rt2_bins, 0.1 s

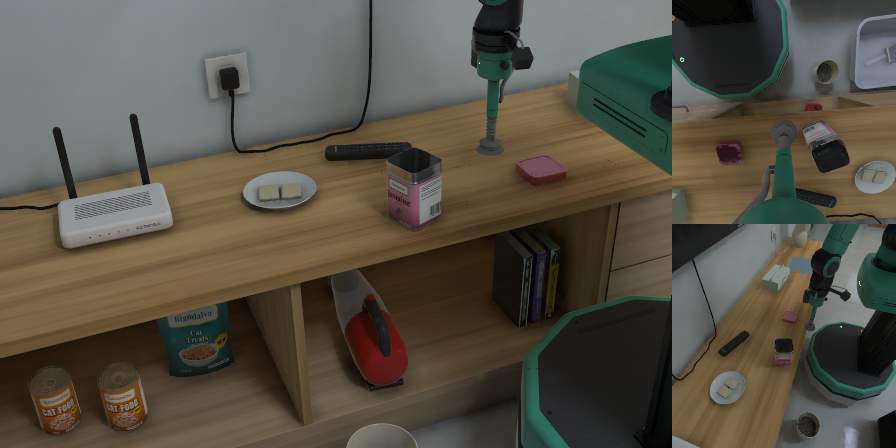R 294 234 612, 0 0 -100, 0 100 0, 40. Camera -763 846 1237, 81 -26 -53, -34 -94 -5

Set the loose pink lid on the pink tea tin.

0 129 126 128 128 128 128 0
